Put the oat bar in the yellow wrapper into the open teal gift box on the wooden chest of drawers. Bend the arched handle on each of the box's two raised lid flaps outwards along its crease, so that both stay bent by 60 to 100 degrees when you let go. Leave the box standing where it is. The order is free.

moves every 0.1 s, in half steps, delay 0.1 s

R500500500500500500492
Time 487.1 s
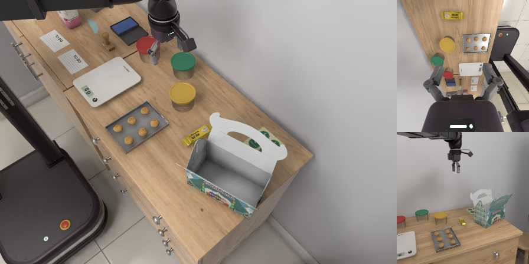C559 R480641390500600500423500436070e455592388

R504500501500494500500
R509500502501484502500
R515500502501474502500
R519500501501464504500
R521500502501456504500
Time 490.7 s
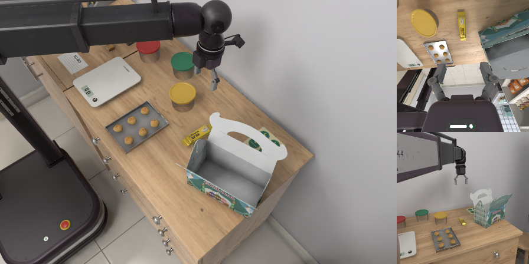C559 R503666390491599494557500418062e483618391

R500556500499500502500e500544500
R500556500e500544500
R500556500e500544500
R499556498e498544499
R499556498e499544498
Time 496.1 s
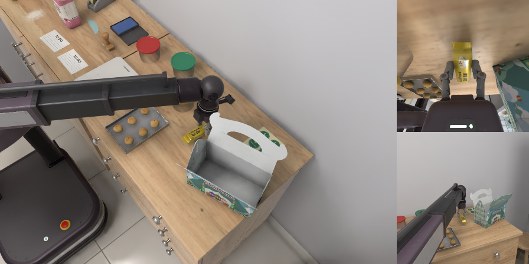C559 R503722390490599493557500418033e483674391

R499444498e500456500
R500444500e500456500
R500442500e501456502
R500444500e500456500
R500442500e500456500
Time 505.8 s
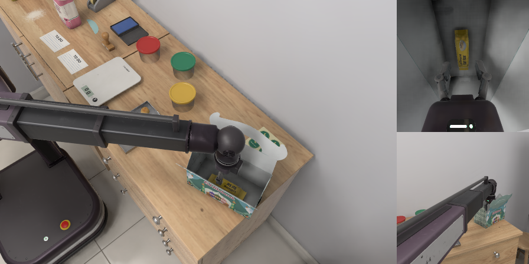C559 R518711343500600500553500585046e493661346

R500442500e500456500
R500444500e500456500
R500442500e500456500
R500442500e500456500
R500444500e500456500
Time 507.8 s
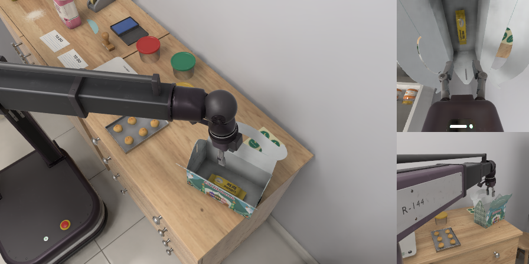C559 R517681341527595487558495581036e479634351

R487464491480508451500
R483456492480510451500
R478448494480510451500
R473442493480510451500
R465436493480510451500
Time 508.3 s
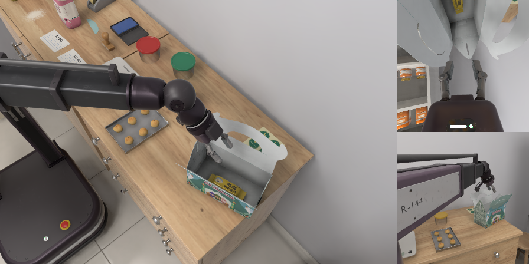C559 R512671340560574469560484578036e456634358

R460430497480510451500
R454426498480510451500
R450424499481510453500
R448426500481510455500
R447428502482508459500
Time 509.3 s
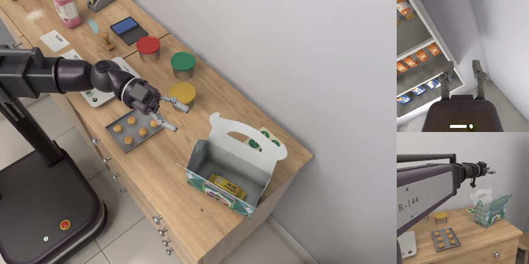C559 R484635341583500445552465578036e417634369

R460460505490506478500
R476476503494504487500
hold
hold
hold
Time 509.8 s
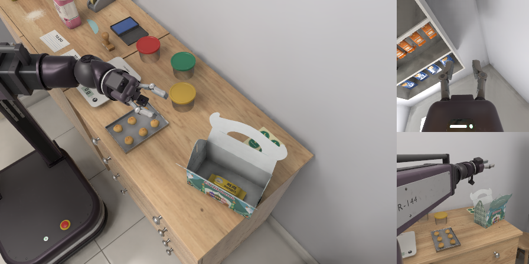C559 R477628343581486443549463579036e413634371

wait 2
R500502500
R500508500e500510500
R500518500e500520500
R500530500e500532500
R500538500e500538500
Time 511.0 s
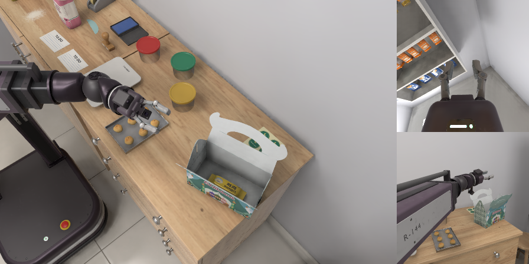C559 R477645342581488442550463578036e413650371

R500550500e500544500
R500550500e500544500
R500550500e500544500
R500548500e500544500
R500548500e500544500
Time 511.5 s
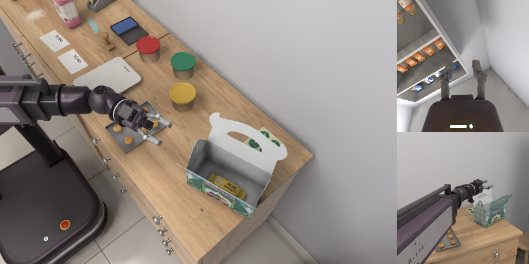C559 R477657342581488442550463578036e413663371

R500548500e500544500
R500552500e500544500
R500550500e500544500
R500550500e500544500
R500550500e500544500
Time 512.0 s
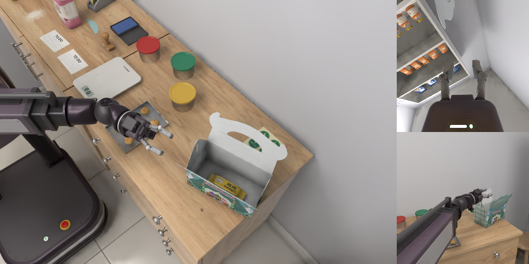C559 R477671342581488442550463578036e413675371

R500548500e500544500
R500548500e500544500
R500548500e500544500
R500548500e500544500
R499542498e502544499
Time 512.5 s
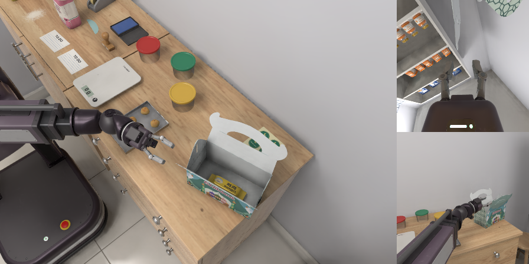C559 R477683343581487443550463578036e413688371

R499534498e502540499
R500522500499500498500e502526499
R500510500e502512501
hold
hold
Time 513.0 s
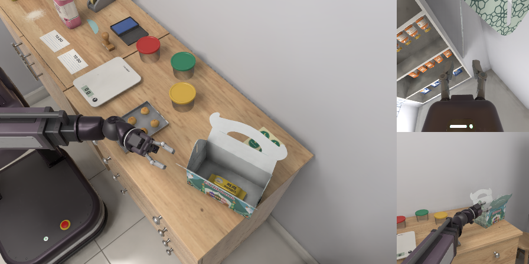C559 R477687342581486443549463578036e413694371

R504498499
R516500491
R530500481
R542500472
R548500470
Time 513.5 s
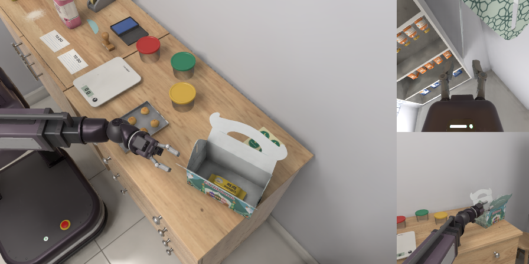C559 R483687339581486443549463579036e418694368

R539500477502500499500
R525500485
hold
R501500498
R500500500
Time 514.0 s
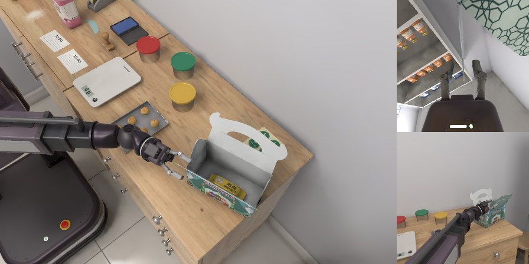C559 R489687335581486442549462578036e424694365

hold
R500500500500500500465
hold
hold
hold
hold
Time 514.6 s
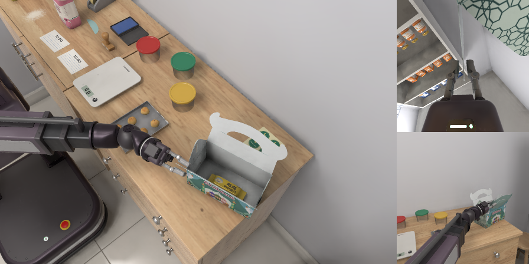C559 R489687335581486442549462578000e424694365

hold
hold
R499500498507500496500
R499502496516500489500
R496502495523500485500
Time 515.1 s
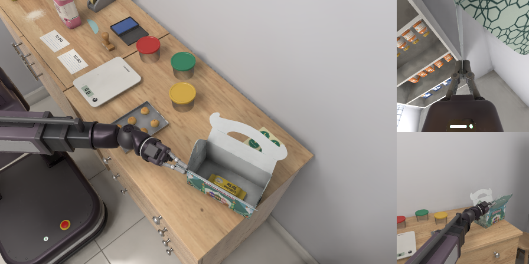C559 R489687334580487442547453575000e424694365

R496504493528500482500
R496504493530500481500
R496506495530500481500
R496506495530500481500
R498506494530500481500
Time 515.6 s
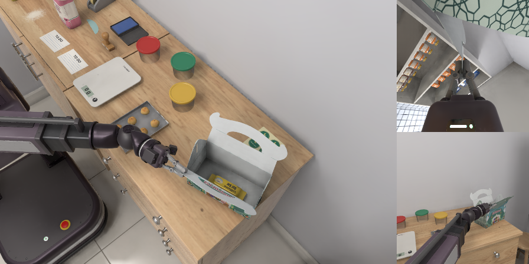C559 R487689333578489439537429560000e424694365

R498508494530500481500
R496508495530500481500
R497508497530500481500
R499508496530500481500
R499508496530500481500
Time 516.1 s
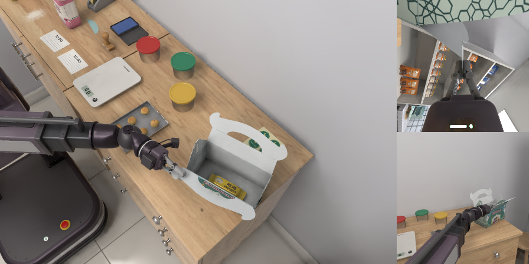C559 R487691332577493436523410537000e425694365

R499508496530500481500
R498510499530500481500
R499510498530500481500
R499510498530500481500
R499510498530500481500
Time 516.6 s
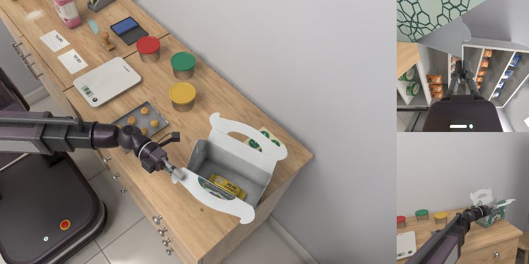C559 R487693331576499435504400506000e425694365

R500508500527500484500
R500506500523500487500
R500506500518500489500
R500504500512500492500
R500502500507500496500
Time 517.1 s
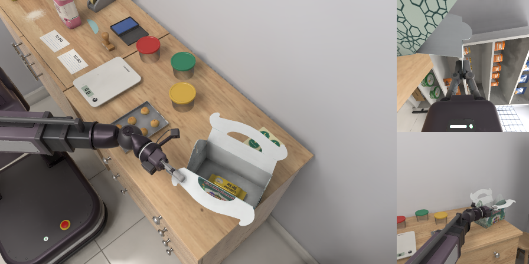C559 R487695331576502435493401489000e424694365

hold
hold
hold
R500500500500500500529
hold
hold
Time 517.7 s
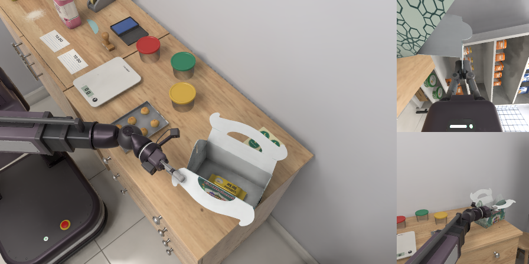C559 R487695331576502435493401488010e424694365

hold
hold
hold
R490500507
R470500519
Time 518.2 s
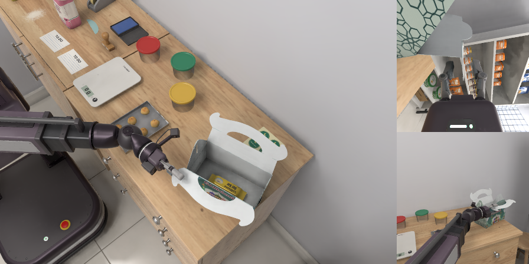C559 R486695332576502435493401488035e424694365

R458498536505498495500
R457494555516496483500
R480490572527492472500
R515486577534490466500
R542486578535488463500
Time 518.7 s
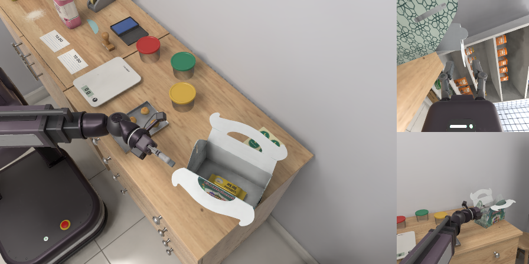C559 R480693348579499439475408470035e416694376

R551486577537486463500
R548486576540486464500
R548486574540486464500
R547486572540486464500
R548486574540484466500
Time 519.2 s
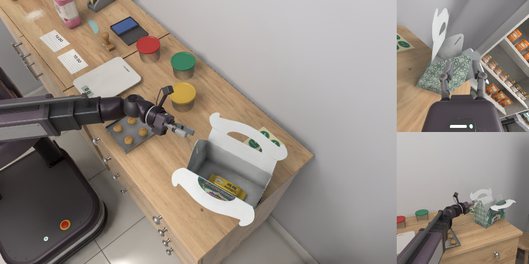C559 R493690368584490447454438437035e427694390

R541486565536486471500
R530488550527488478500
R519492530517492487500
R508496512509496493500
hold
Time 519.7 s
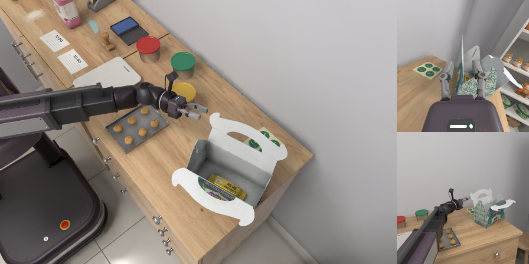C559 R501687380587486452451463422035e434694398

hold
R516500489
R531500479
R544500471
R548500472
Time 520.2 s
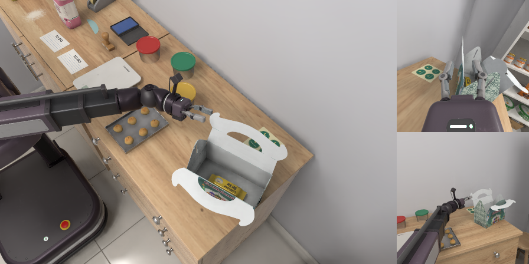C559 R506687376587486452451462421035e439694395

R539500477
R527500484
R510498493
hold
hold
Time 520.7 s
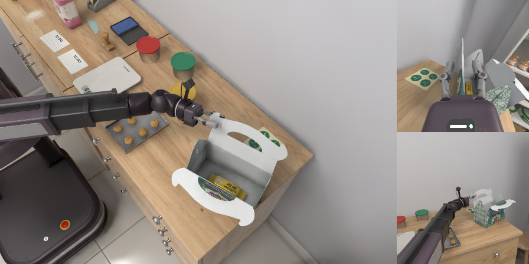C559 R513687372587486453451462422035e445694392

R500500500
R502500499499500502465
hold
hold
hold
hold
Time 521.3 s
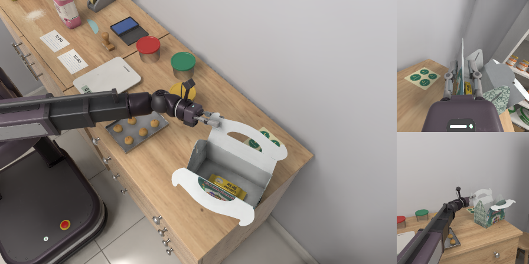C559 R513687372587486453451461422001e445694392

hold
hold
R501500502493502504500
R501500504484502511500
R504502505477500515500
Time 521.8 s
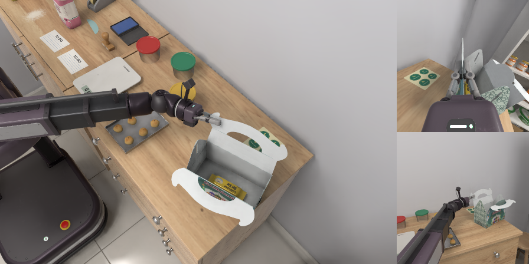C559 R513687372587486453451457424000e446694392

R504504505474500518500
R504506505470500519500
R504506505470500519500
R504508505470500519500
R504508505470500519500
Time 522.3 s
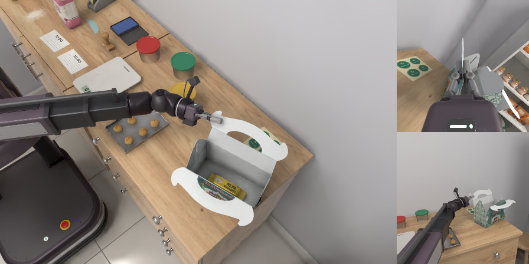C559 R514688374589489456461432438000e446694392

R504508505470500519500
R504508505470500519500
R503508503470500519500
R503508503470500519500
R502510501470500519500
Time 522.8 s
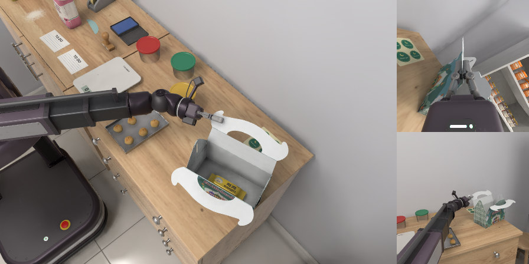C559 R515690375591493458475411461000e446694392

R501510502470500519500
R501510502470498519500
R501510502470500519500
R502510501470500519500
R502510499470500519500
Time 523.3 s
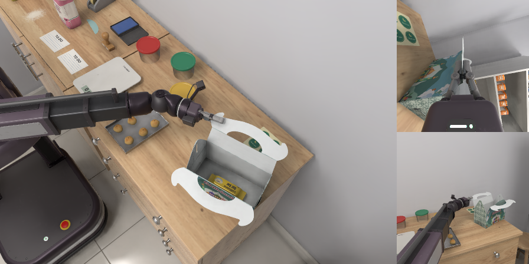C559 R515693376592499460495401491000e446694392

R500508500473500516500
R500508500477500515500
R500506500482500511500
R499504498488500508500
hold
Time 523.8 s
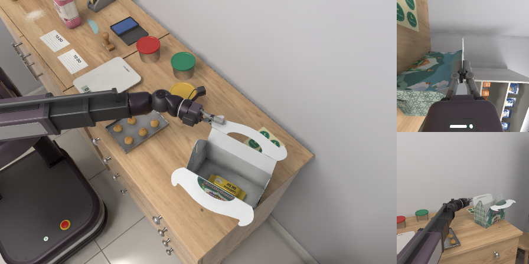C559 R515695376592502460506401510000e446694392

R500500500498500501500
hold
hold
R500500500500500500529
hold
hold
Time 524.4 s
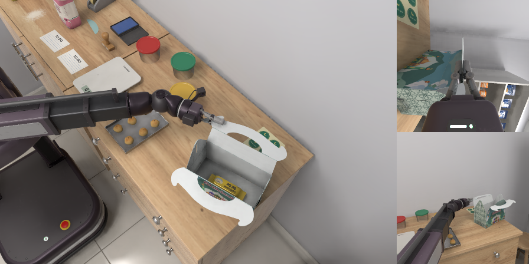C559 R515695376592502460507401512005e446694392

hold
hold
hold
R491500505
R473500516
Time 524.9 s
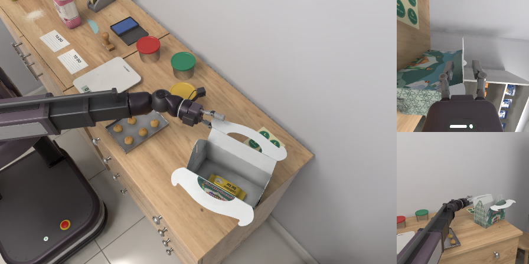C559 R515695376592502460508401512035e445694393

R450500530
R429500543
R424500546
R431500542
R454500529
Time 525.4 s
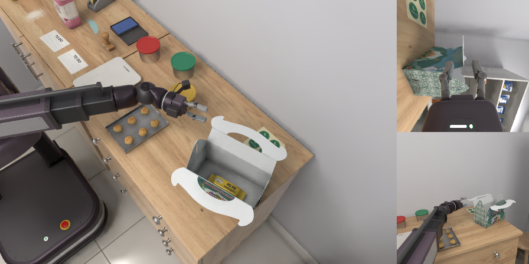C559 R499695386592502460508401512035e428694401

R480500512
hold
hold
hold
hold
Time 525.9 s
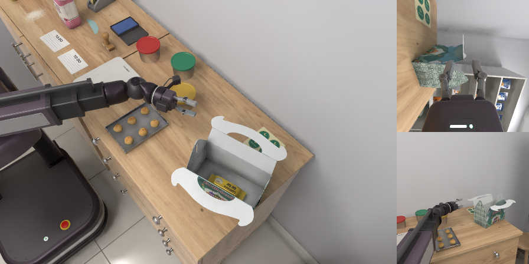C559 R495695389592502460507401512035e426694402

hold
hold
hold
hold
hold
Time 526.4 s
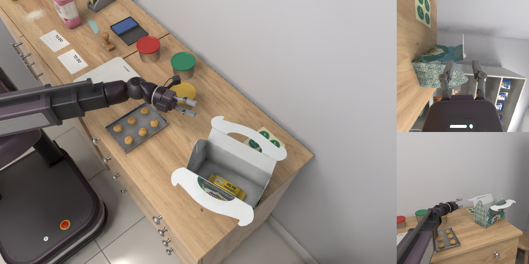C559 R495695389592502460507401512035e426694402

hold
hold
hold
hold
hold
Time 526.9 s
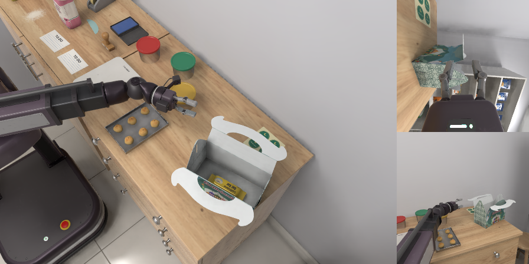C559 R495695389592502460507401512035e426694402

done
